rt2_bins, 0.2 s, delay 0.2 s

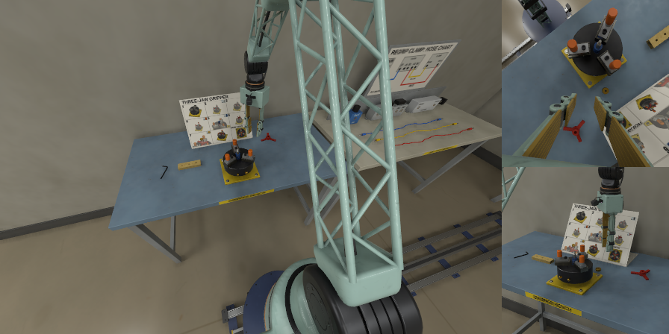R 811 -30 179, -2 1 -100, 69 73 -1, 48. Camera 56 190 745, 65 -17 -74, -26 -97 0

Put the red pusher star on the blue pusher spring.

0 153 100 108 128 129 112 186
